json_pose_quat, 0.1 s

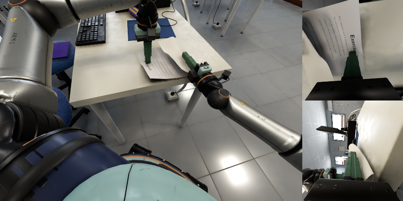R 548 125 773, 67 74 1, 0 1 -100, 0. L 468 257 753, 1 1 -100, -70 72 0, 0. Camera 101 35 1084, 49 27 -83, 49 -87 0
{"right": {"position": [0.548, 0.125, 0.773], "rotation": [0.663, -0.656, 0.258, -0.253], "gripper": 0.000}, "left": {"position": [0.468, 0.257, 0.753], "rotation": [0.007, -0.376, 0.927, 0.005], "gripper": 0.000}}

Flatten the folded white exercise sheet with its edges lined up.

{"right": {"position": [0.553, 0.121, 0.774]}, "left": {"position": [0.468, 0.257, 0.749], "rotation": [0.006, -0.376, 0.927, 0.007]}}
